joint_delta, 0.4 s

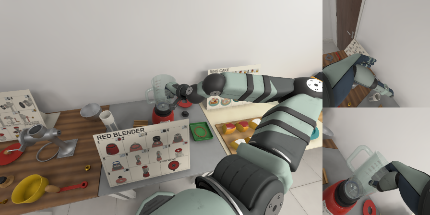R joints 145 72 45 134 51 31 -38, 494 -276 297, 37 4 -93, 93 0 37, 1, tips 13 32 104, 15 47 104, 4 45 105, -10 49 102. L joints 168 48 67 80 74 -23 30, 491 264 693, 55 -77 -33, -70 -64 32, 81, tips 13 10 103, 18 -89 104, 3 -89 105, -11 -90 102. Torso joints 798. Base. Head -28 49. Camera 123 -37 708, 58 -32 -75, -48 -88 0

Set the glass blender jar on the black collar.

R499509497508497510492513t500492500i499508500m500509500r500508500 L501500500500500500500500 B500500500 E500500
